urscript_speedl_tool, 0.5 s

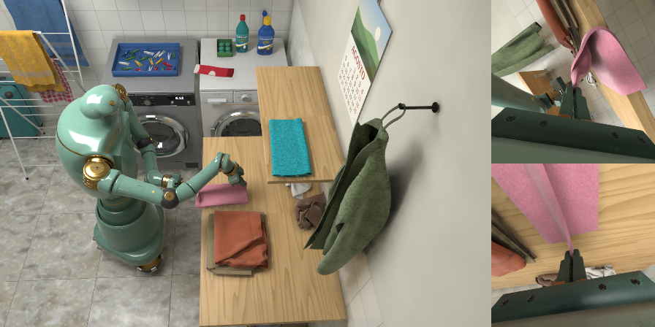R 37 1517 1029, 48 88 3, -11 3 99, 3. L -201 1517 1003, 98 3 -18, 11 71 69, 4. Base. Camera 2450, 3 80 60, 100 -3 0

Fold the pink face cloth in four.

speedl(in_tool([0.022, 0.043, 0.041, 0.00, 0.03, -0.02]), a=5) # right
rq_move(255) # right
speedl(in_tool([0.013, 0.064, -0.011, -0.13, -0.11, -0.62]), a=5) # left
rq_move(255) # left
set_base([0.000, 0.000, 0.000])
